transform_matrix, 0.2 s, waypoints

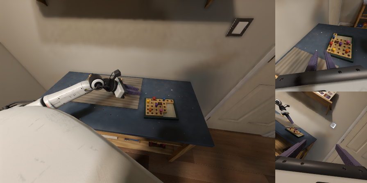R 314 -398 244, 81 58 -7, 56 -72 40, 128. L 502 276 85, 68 -44 -59, -54 -84 0, 27. Base. Head 33 46. Camera 138 44 525, 59 38 -71, 54 -84 0
right matrix: -0.186 0.558 0.809 0.314 0.365 -0.725 0.584 -0.398 0.912 0.404 -0.069 0.244; gripper: 0.128
left matrix: 0.493 -0.542 0.680 0.502 -0.316 -0.840 -0.440 0.276 0.810 0.002 -0.586 0.085; gripper: 0.027
base: 0.000 0.000 0.000
head: 0.570 0.795

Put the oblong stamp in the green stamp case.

right matrix: -0.185 0.557 0.810 0.314 0.366 -0.726 0.582 -0.398 0.912 0.404 -0.070 0.244
left matrix: 0.524 -0.412 0.745 0.509 -0.237 -0.911 -0.336 0.331 0.818 0.000 -0.576 0.082
